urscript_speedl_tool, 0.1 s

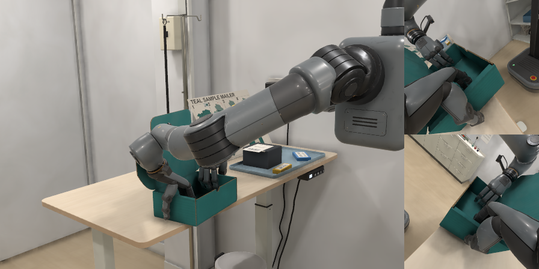R 30 472 1385, -1 100 -1, -58 -1 -81, 4, tips 17 31 122, 24 50 124, 6 52 123, -13 54 120. L -86 487 1224, -4 100 -5, -71 -6 -70, 65, tips 17 -6 123, 27 -88 125, 6 -87 125, -16 -88 121. Base. Camera 1392, -1 21 98, 100 3 0

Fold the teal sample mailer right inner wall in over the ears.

speedl(in_tool([-0.002, -0.006, -0.029, 0.00, 0.00, 0.00]), a=5) # right
rq_move(255) # right
set_thumb([0.005, 0.017, -0.010]) # right
set_index([0.000, -0.020, -0.004]) # right
set_middle([0.000, -0.015, -0.004]) # right
set_ring([0.000, 0.000, 0.000]) # right
speedl(in_tool([0.057, 0.023, -0.224, 0.00, 0.00, 0.00]), a=5) # left
rq_move(66) # left
set_thumb([0.000, 0.000, 0.000]) # left
set_index([0.000, -0.012, 0.000]) # left
set_middle([0.000, 0.000, 0.000]) # left
set_ring([0.000, 0.000, 0.000]) # left
set_base([0.000, 0.000, 0.00])
